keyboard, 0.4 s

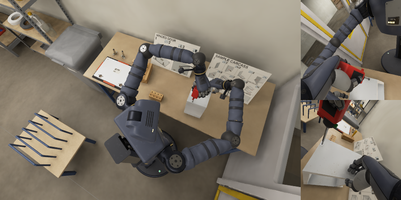R 318 1008 495, -2 100 3, -72 -3 69, 21, tips 15 29 124, 21 65 125, 4 65 125, -13 66 122, -28 68 109. L 194 870 421, 2 100 5, -27 -4 96, 29, tips 36 -26 122, 17 -74 125, 3 -65 123, -12 -62 121, -28 -83 110. Base. Camera 1282, -10 91 40, 99 11 0

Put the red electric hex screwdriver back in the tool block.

R> z7 L> d1 r10 q7 l1 x13
